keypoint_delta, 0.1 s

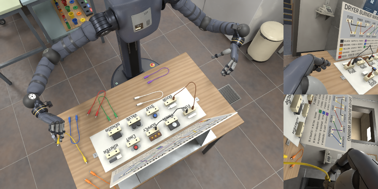R -427 960 274, 12 45 -88, 97 -24 1, 1, tips 15 36 124, 16 57 126, 7 45 63, -10 42 56, -22 41 51. L 380 991 690, -76 59 -27, -27 9 96, 96, tips 15 12 123, 21 -106 124, 4 -106 125, -13 -107 122, -28 -104 102. Camera 1131, -4 89 46, 100 4 0

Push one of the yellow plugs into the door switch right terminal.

R496483522505488495497490495t501513496i502486495m500500500r500500500l501500501 L500500500
